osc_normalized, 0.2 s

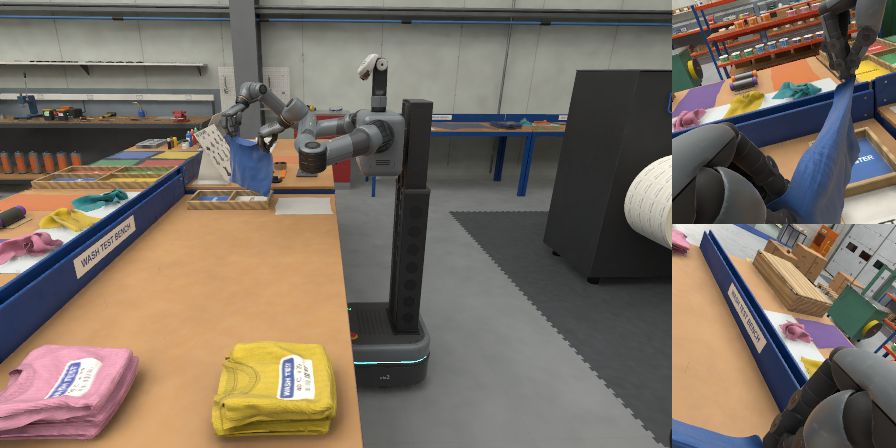R 677 -123 343, 0 16 -99, 74 67 11, 0, tips 12 45 123, 23 46 123, 6 55 127, -13 48 121. L 515 -3 302, 12 -39 -92, -99 -16 -6, 0, tips 15 -45 121, 24 -55 125, 6 -55 124, -13 -50 121. Base. Camera 299 1761 606, -4 -94 -35, -100 4 1

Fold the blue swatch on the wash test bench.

[0.067, -0.092, -0.071, -0.061, -0.049, 0.038, 1.00, 0.000, 0.000, 0.000, 0.000, 0.000, 0.000, 0.000, 0.000, 0.000, 0.000, 0.000, 0.000, -0.013, -0.097, 0.040, 0.104, 0.010, 0.136, 1.00, 0.000, 0.000, 0.000, 0.000, 0.000, 0.000, 0.000, 0.000, 0.000, 0.000, 0.000, 0.000, 0.000, 0.000, 0.000]
